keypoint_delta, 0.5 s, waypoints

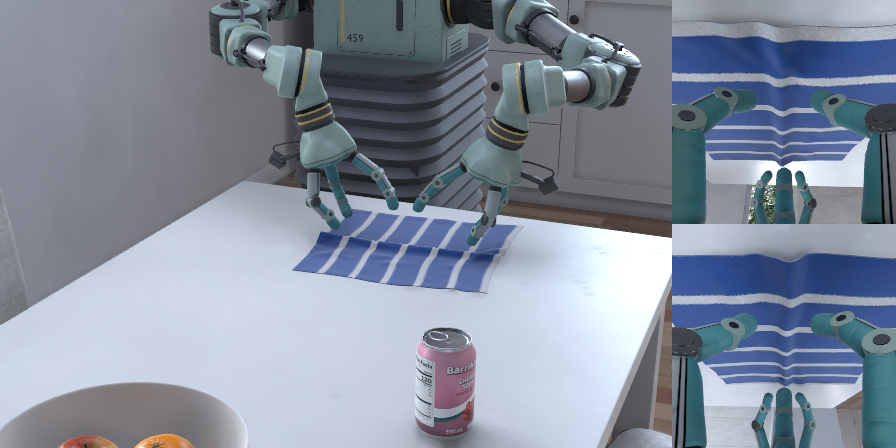R 17 602 1697, 33 94 -11, 72 -17 67, 78, tips 0 -34 147, 29 17 146, -64 37 147. L 199 604 1636, -32 94 11, 17 17 -97, 83, tips 0 34 147, 29 -17 147, -70 -40 147. Camera 657, 0 34 94, 100 1 0

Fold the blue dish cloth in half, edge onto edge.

R508535512496502498504500502t500500500i500500500m495503499 L511534509499499506502500497t500500500i500500500m500500500
